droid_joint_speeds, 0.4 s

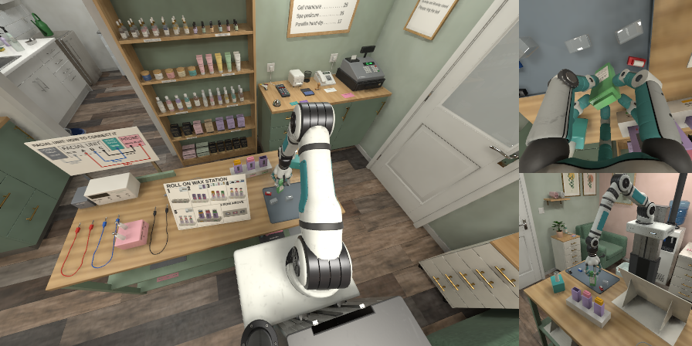R joints 12 53 100 0 27 -35, 571 -112 118, 0 0 -100, 92 39 0, 44, tips 0 -30 147, 30 -10 147, 17 24 147, -18 25 146, -30 -10 147. Torso joints 925. Base. Head -14 53. Camera 16 168 1003, 59 -15 -80, -25 -97 0

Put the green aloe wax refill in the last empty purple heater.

[0.00, 0.00, 0.00, 0.00, 0.00, 0.00, 0.84, 0.000, 0.012, 0.000, 0.005, -0.001, 0.000, -0.007, -0.009, -0.002, 0.006, -0.008, 0.001, -0.004, -0.001, -0.001, 0.000, 0.000, 0.000, 0.000, 0.00, 0.00]
